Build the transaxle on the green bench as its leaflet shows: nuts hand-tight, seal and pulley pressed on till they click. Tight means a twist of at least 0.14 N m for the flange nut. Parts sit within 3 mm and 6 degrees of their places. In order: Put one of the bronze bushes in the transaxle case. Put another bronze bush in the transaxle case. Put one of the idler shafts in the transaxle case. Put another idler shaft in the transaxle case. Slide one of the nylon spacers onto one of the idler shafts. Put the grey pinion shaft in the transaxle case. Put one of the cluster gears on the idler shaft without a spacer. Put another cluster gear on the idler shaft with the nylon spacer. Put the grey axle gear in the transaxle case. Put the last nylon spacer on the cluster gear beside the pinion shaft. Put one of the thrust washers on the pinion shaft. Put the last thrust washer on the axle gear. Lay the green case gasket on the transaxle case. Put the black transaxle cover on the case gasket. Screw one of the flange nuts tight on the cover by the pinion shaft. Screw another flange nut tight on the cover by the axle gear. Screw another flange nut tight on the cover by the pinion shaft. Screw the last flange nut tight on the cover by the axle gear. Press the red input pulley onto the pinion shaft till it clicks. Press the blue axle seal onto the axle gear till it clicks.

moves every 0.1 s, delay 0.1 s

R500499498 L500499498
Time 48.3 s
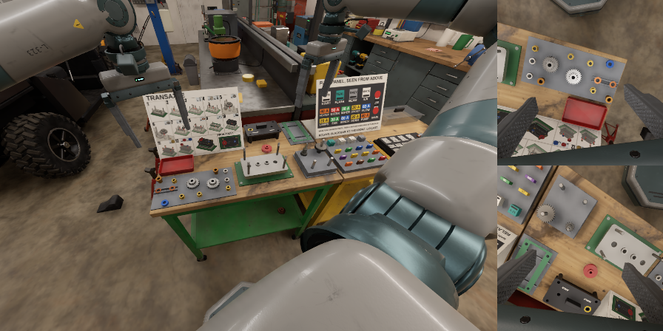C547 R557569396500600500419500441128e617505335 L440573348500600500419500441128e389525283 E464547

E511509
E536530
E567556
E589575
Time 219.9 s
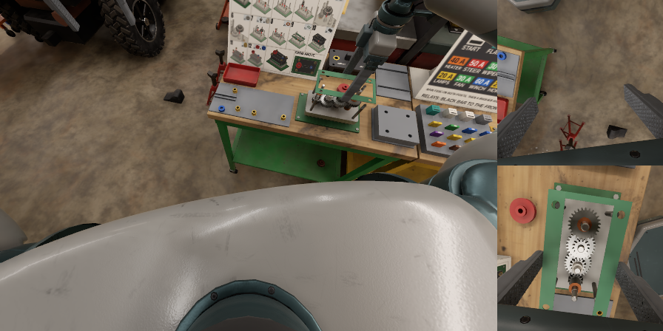C569 R582606362500600500475500403107e648550310 L409567374500600500401500483128e366519303 E490569

hold
R499504498
hold
R500499499
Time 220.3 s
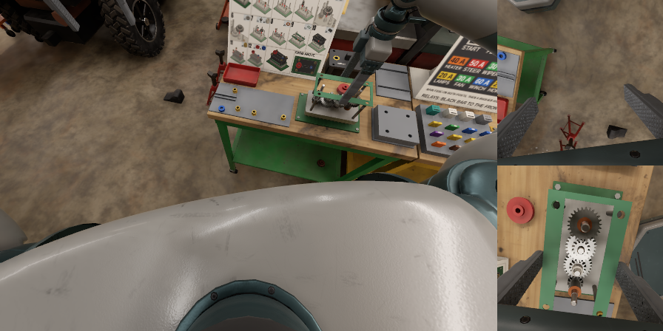C569 R582609362500600500475500403107e648551310 L409567374500600500401500483128e366519303 E490569

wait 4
R500499499
hold
hold
R500501499
R499503499500499500500
R499504499
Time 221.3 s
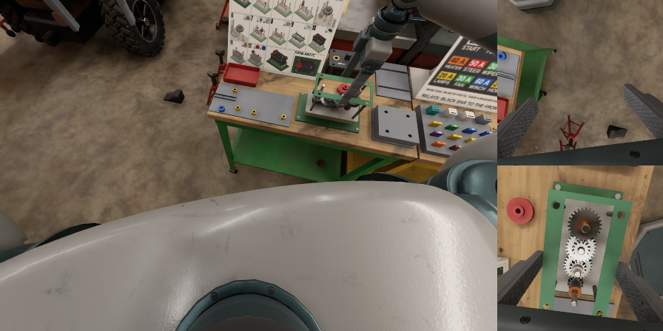C569 R582609362500600500475500403107e648551310 L409567374500600500401500483128e366519303 E490569

R499504499
hold
hold
hold
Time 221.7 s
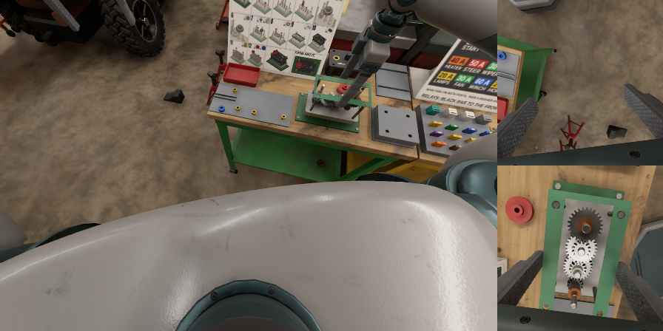C569 R582610362500600500476500403107e648552310 L409567374500600500401500483128e366519303 E490569

R499499499
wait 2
R500499499
R500499499500501500500
R500500499
R500501499
hold
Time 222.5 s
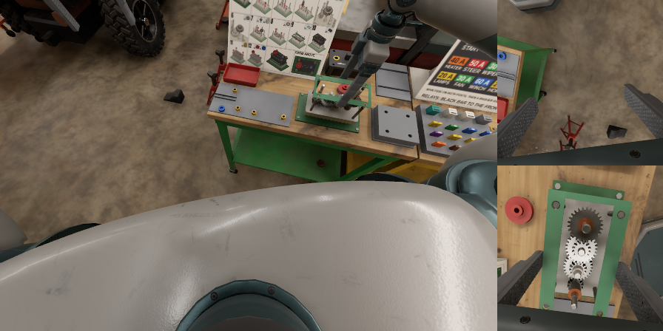C569 R582611362500600500475500403107e648552310 L409567374500600500401500483128e366519303 E490569

R499501499
R499501499
R499502499
hold
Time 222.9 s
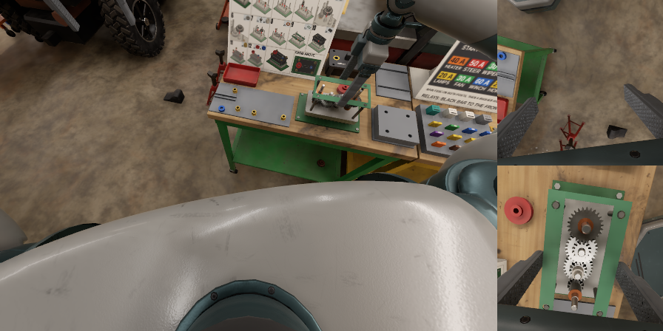C569 R582611363500600500475500403107e648552310 L409567374500600500401500483128e366519303 E490569

R499501499
hold
hold
hold
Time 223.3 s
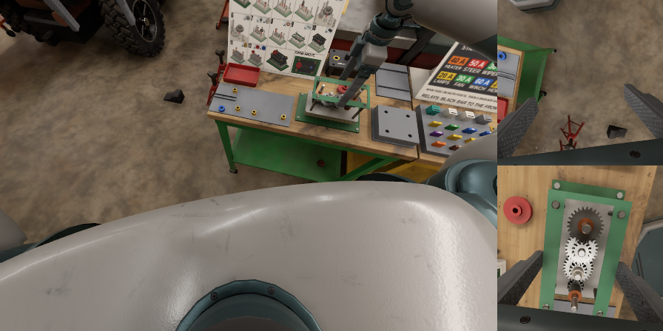C569 R582612363500600500475500403107e648553310 L409567374500600500401500483128e366519303 E490569

R500502499
R500505499
R500507499e498499502
R500507499
R499507499
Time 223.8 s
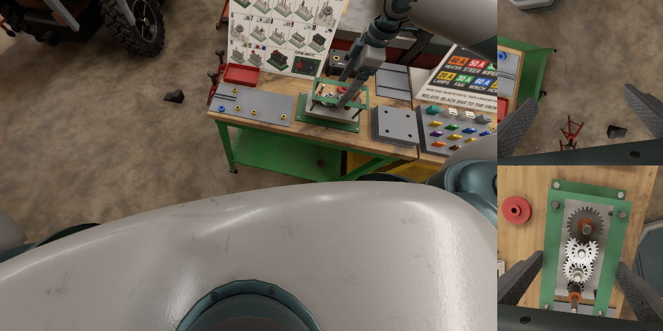C569 R582614363500600500475500403107e648553310 L409567374500600500401500483128e366519303 E490569

R499508499
R499508499
R500508499
R500508499
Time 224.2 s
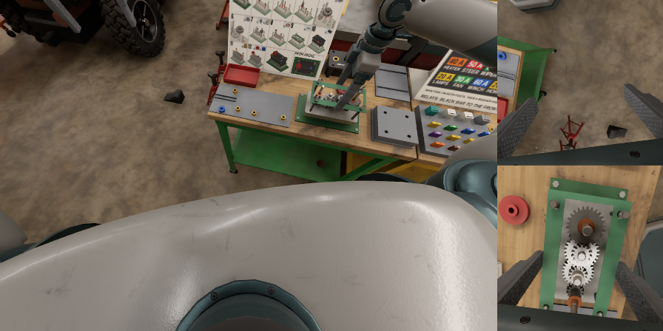C569 R582617363500600500475500403107e648554309 L409568374500600500401500483128e365519303 E490569

R500508499
hold
hold
hold
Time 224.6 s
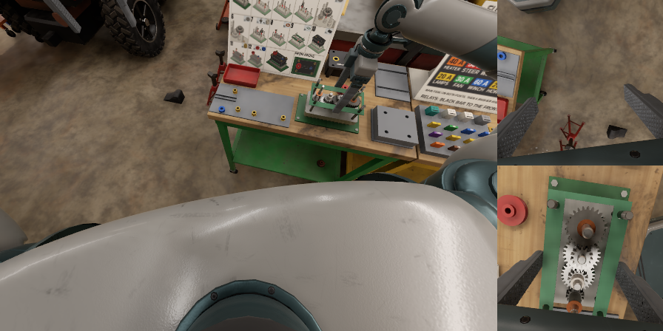C569 R582620362500600500475500403107e648555309 L409568374500600500401500483128e365519303 E490569

hold
R500502499
R500505499
R500507499
R500507499
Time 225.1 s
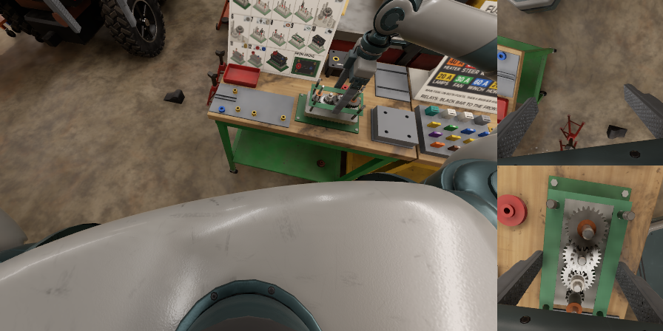C569 R582621363500600500475500403107e648555309 L409568374500600500401500483128e366519303 E490569

R500507499
R500507499
R499507499
R499507500
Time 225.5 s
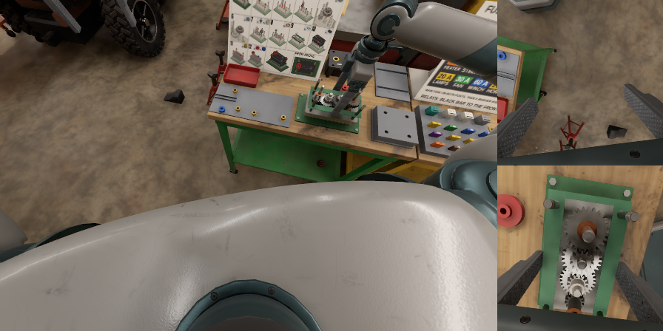C569 R582624362500600500475500403107e648556309 L409568374500600500401500483128e366519303 E490569

R499507499
R500507499
R500508499
R500507499
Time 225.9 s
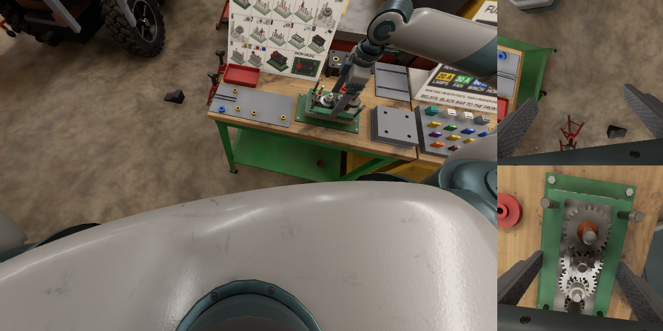C569 R582627363500600500475500403107e648557309 L409568374500600500401500483128e365519303 E490569

hold
hold
hold
hold
R500500499500500500514
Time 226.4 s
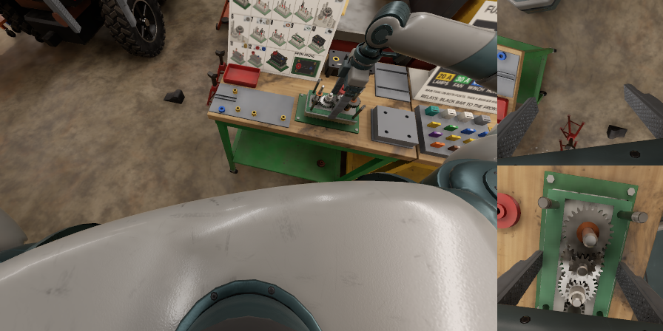C569 R582628363500600500475500403107e648558309 L409568374500600500401500483128e365519303 E490569

R500500499500500500513
hold
R499499499
hold
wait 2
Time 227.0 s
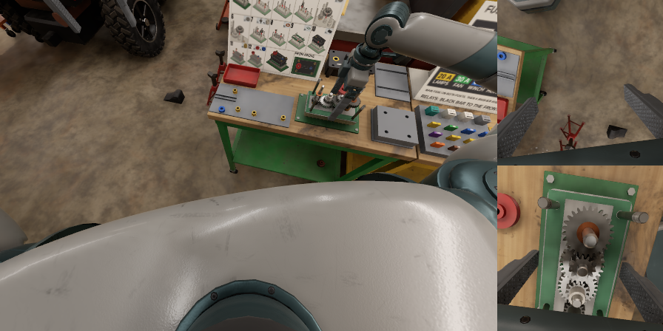C569 R582629363500600500475500403120e648558309 L409568374500600500401500483128e365519303 E490569

hold
R500491499
R500477499
R500464499
R499457498
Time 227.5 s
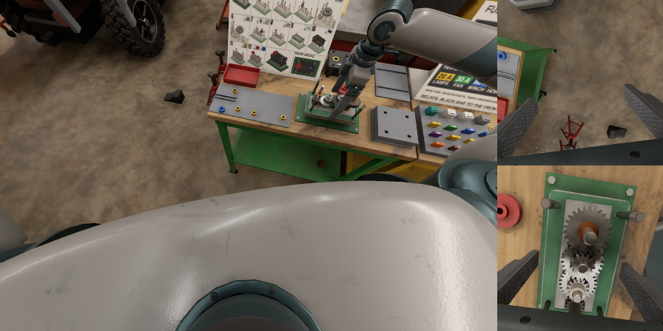C569 R582625363500600500475500403120e648557309 L409568374500600500401500483128e365519303 E490569

R499455498
R499454499
R500454499500499500500
R500454500
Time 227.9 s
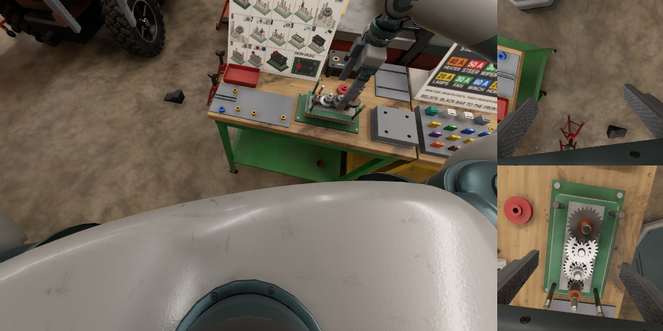C569 R582611363500600500475500403120e648553309 L409568374500600500401500483128e365519303 E490569

R501461500
hold
R500488499
hold
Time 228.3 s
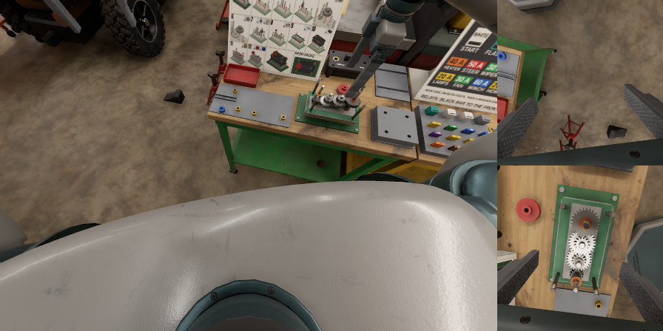C569 R582600363499600500476500403120e648549311 L409568374500600500401500483128e366519303 E490569

hold
hold
R509500515500500500460e497498505
R517501531500499500500
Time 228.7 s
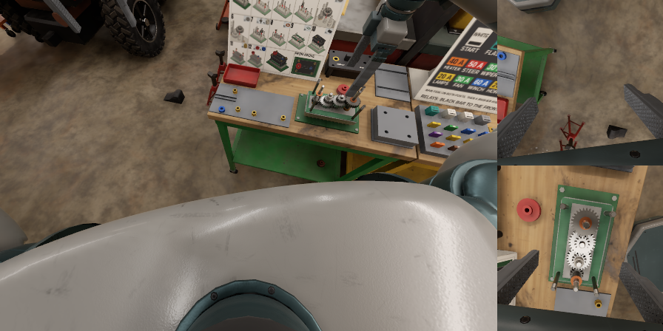C569 R582599363499600500476500403118e648549311 L409568374500600500401500483128e365519303 E490569

R525501545
R527500549500498500500
R527500550
R525500549501498499464
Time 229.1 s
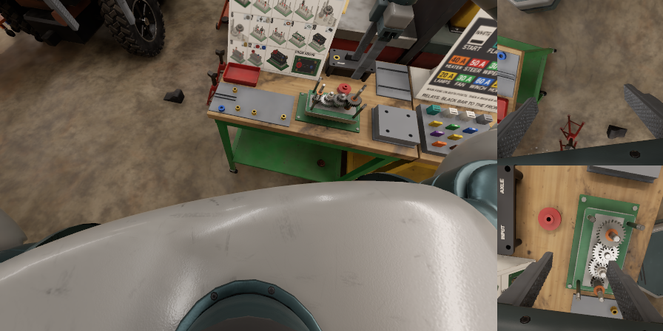C569 R590598377499600499477499403080e646548313 L409567374500600500401500483128e366519303 E490569

R524503548
R524505548
R525508547
R527509547e479500523
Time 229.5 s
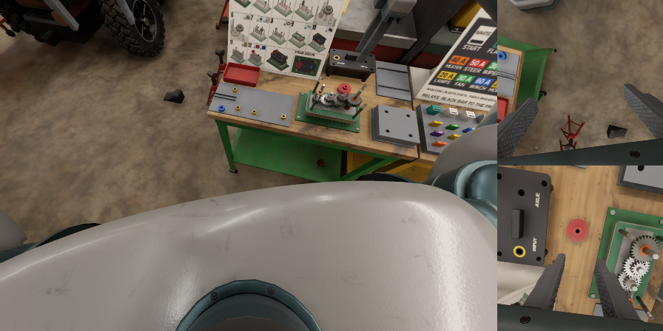C569 R598600393499600499479499402044e641548320 L409567373500600500401500483128e366519303 E490569

R527510547
R527510548
R525510548
R524510546
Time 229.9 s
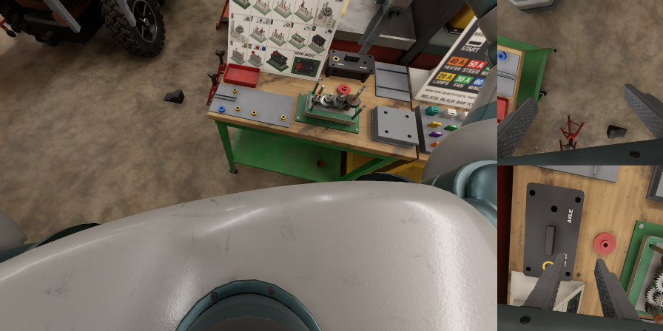C569 R607604408499600499479499402044e634549327 L409568373500600500401500483128e365519302 E490569

R518511534
R511512519
R506513507
R503513502
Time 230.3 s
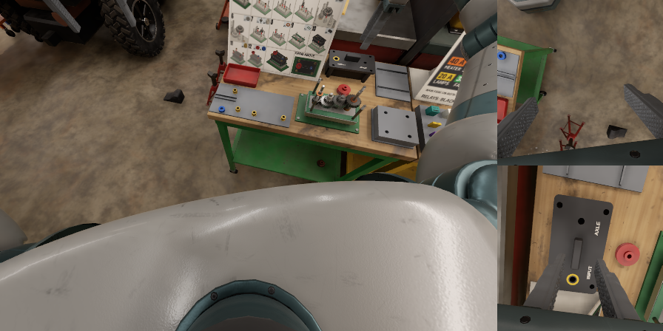C569 R613609419499600499479499402044e625550335 L409568373500600500401500483128e366519302 E490569

R501509501
hold
hold
hold
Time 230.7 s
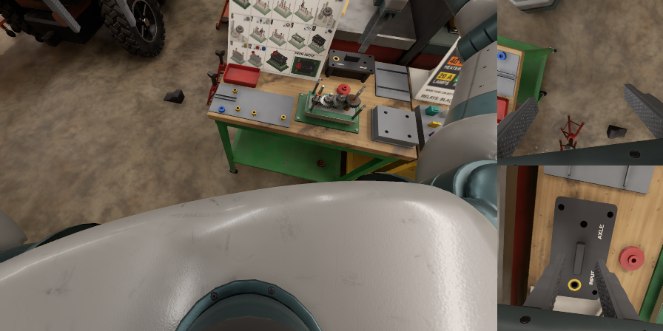C569 R613611420500600500479500402044e625551335 L409568373500600500401500483128e365519302 E490569

hold
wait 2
R499507499
R499515499
R499522500
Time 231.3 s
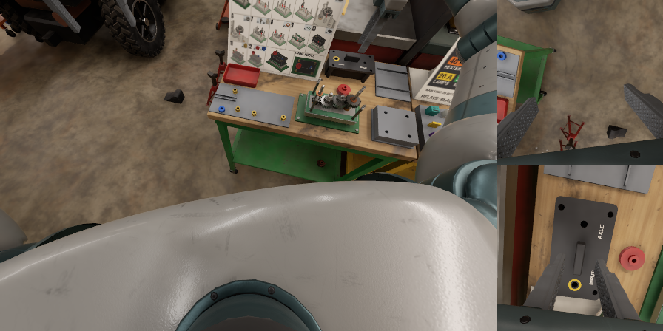C569 R613612420500600500479500402044e625552335 L409568373500600500401500483128e365519302 E490569

R499523500500500500490
R499519500
R499514499
R499510499
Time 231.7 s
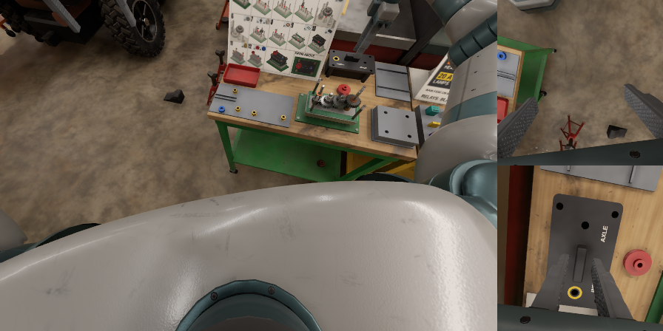C569 R613620420500600500479500402034e624556335 L409568373500600500401500483128e365519302 E490569

R499509499
R499509499
R499509499
hold
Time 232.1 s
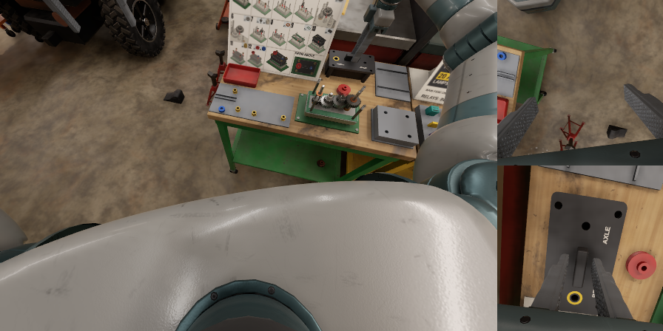C569 R613623420500600500479500402034e624557335 L409568373500600500401500483128e365519302 E490569

R500502499
hold
hold
hold
R499499498500500500488
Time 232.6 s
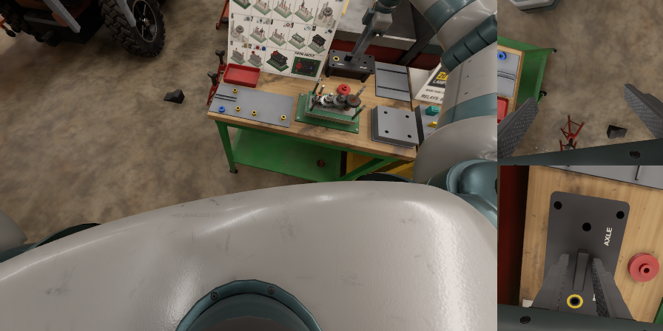C569 R613625420500600500479500402034e623558335 L409568373500600500401500483128e365519302 E490569

R499500498500500500466
hold
hold
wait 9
R499496498e498496502
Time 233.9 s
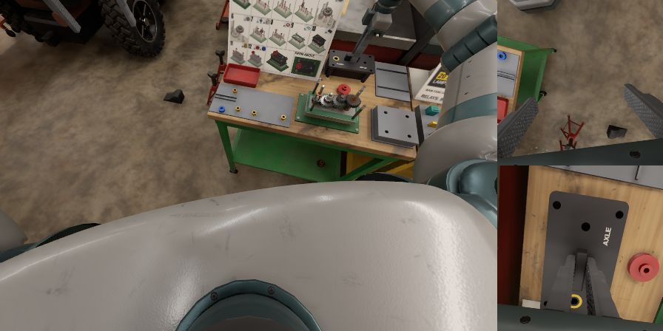C569 R613625420500600500479500402016e624558335 L409568373500600500401500483128e366519302 E490569

R499492498
R500483497
R501474497
R500467497
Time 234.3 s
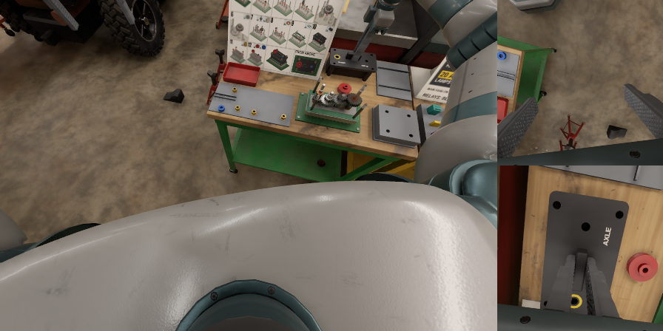C569 R613622420500600499479499402016e624555335 L409566373500600500401500483128e365518302 E490569

R499465497
R499474498
R499483499
hold
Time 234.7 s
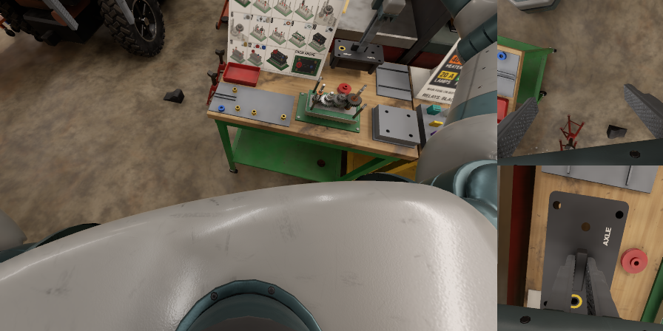C569 R613613420500600500479500402016e625551335 L409566373500600500401500483128e366518302 E490569

hold
hold
hold
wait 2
R498495498
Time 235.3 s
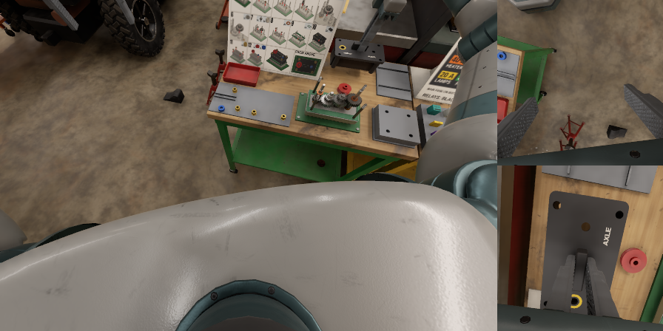C569 R613613419500600500479500402016e625551335 L409566373500600500401500483128e365518302 E490569

hold
R498495497
hold
hold
hold
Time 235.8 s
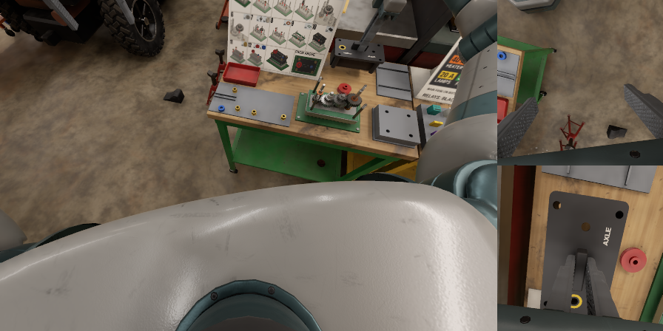C569 R613613419500600500479500402016e625551334 L409566373500600500401500483128e365518302 E490569

hold
R498480495
R498464491
R496450487
R495447482
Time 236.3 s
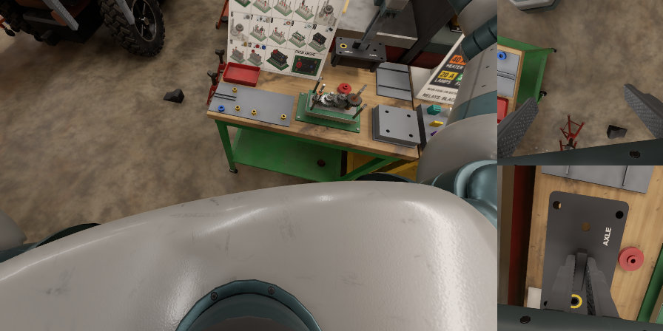C569 R612609418500600500479500402016e626550334 L409567373500600500401500483128e365518302 E490569

R491452473e514483488
R488460463
R486466455500501500500
R485470451
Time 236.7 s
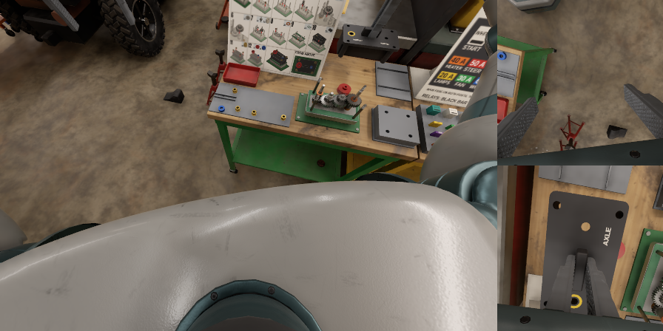C569 R611595411500600500478500402016e631545330 L409567373500600500401500483128e365519302 E490569

R481477450
R477485451500501501500
R475492451
R474494452499502501500e515500482 Le503501503
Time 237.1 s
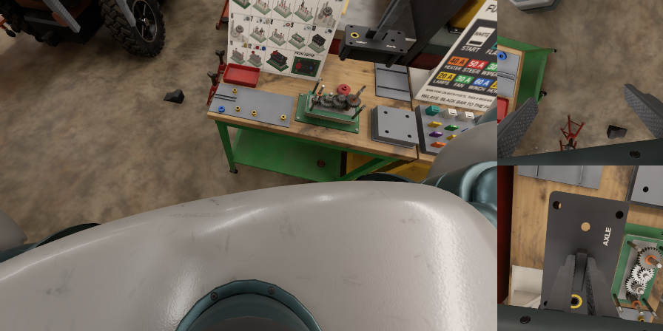C569 R605589396500600501477501403016e639545321 L409568373500600500401500483128e365519302 E490569

R473494452
R472494453
R472496458
R474498464
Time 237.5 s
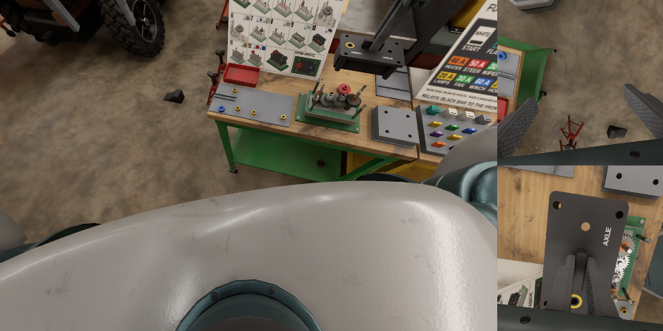C569 R597587382500600500476500403016e645544315 L409567373500600500401500483128e365519302 E490569

R476499469
R477499471
R477498472
R477499473
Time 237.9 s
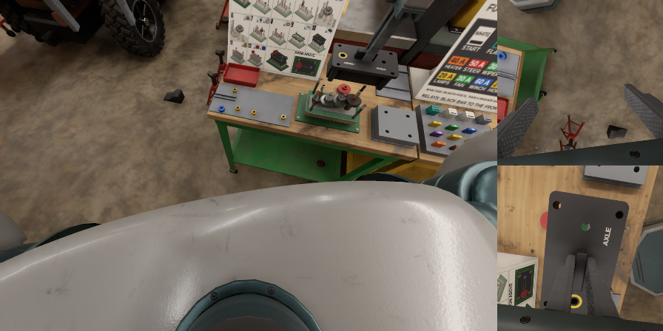C569 R588588370500600500476500403016e646545312 L409567373500600500401500483128e365519302 E490569

R481499478
R487500484500500500500
R491501489
R494501492
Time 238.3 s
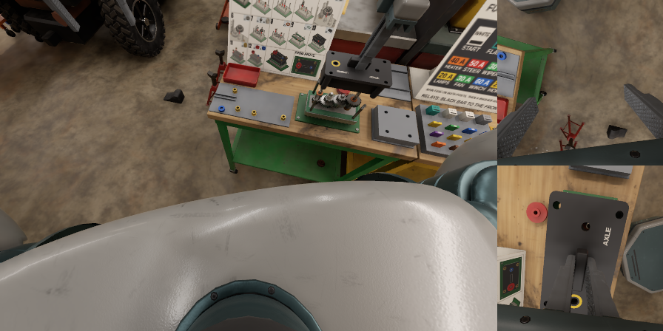C569 R583588364500600500476500403016e647545312 L409567373500600500401500483128e366519302 E490569

R495499494
hold
hold
R499496498
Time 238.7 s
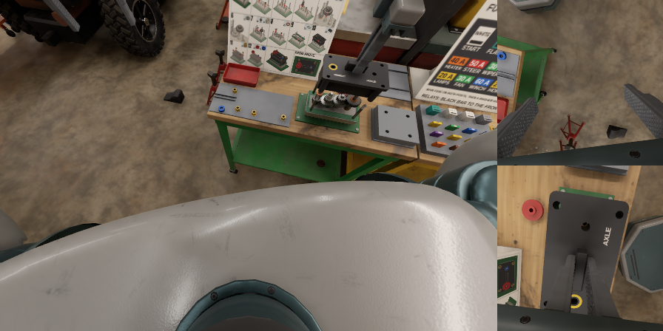C569 R582590362500600500475500403016e647545312 L409567373500600500401500483128e365519302 E490569

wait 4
R499497499
hold
hold
R500500499
R500503499
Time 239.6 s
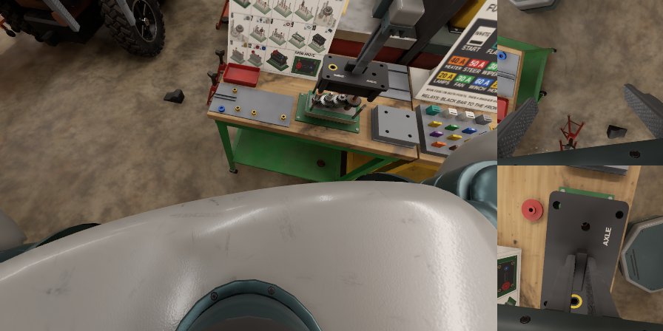C569 R582590362500600500476500403016e647545312 L409567373500600500401500483128e365519302 E490569

R501506498
R500507498
R500507498e500500500
R499507498
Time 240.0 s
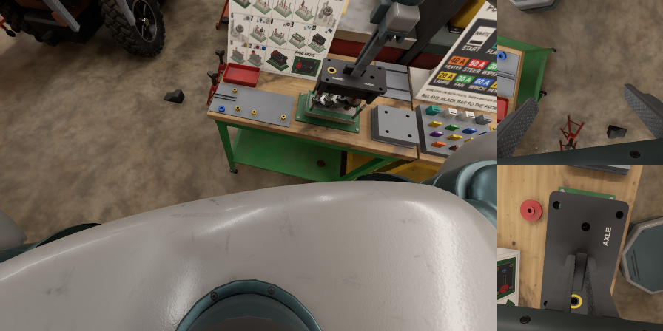C569 R582593362500600500475500403016e647546311 L409567373500600500401500483128e365519302 E490569

R499504498
hold
hold
hold
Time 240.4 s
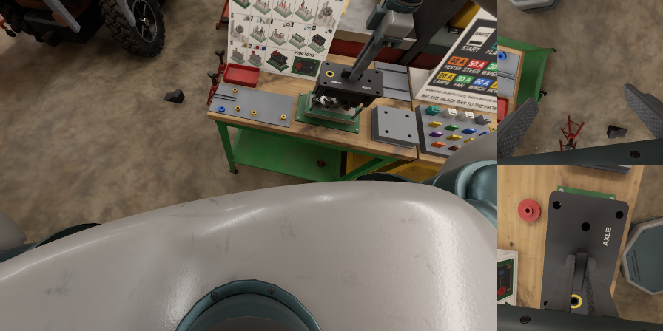C569 R582596362500600500475500403016e647547311 L409568373500600500401500483128e365519302 E490569

R499497499
hold
R498498499
hold
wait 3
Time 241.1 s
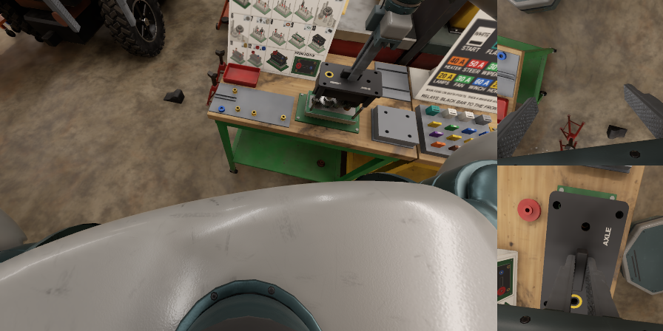C569 R582596362500600500476500403016e647547311 L409568373500600500401500483128e365519302 E490569

hold
R499497498
hold
R499498499
R499498499
R499499499
R499499499
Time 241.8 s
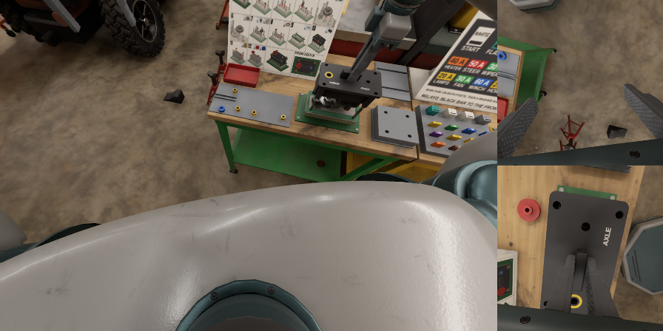C569 R582597362500600500475500403016e647547311 L409568373500600500401500483128e365519302 E490569

hold
R499498498
R499498498
hold
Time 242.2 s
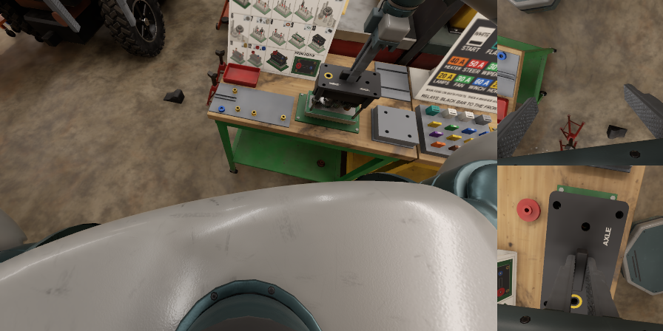C569 R582597362500600500475500403016e647547311 L409568373500600500401500483128e365519302 E490569

hold
hold
R499499499
R499502498
R499505498
